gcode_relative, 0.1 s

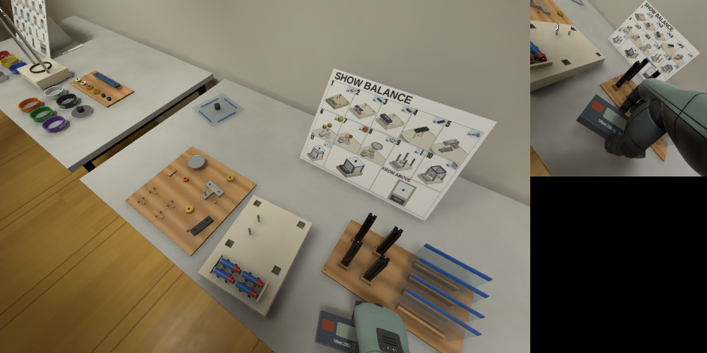R 506 12 69, 0 -1 -100, 81 59 0, 32, tips 19 21 149, 19 91 150, 8 54 76, -14 51 67. Base. Camera 347 68 661, 34 50 -79, 80 -60 -3

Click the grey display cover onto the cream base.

G91 G1 X-0.5 Y1.6 Z1.9 A0.0 B0.0 C0.0 S17.5
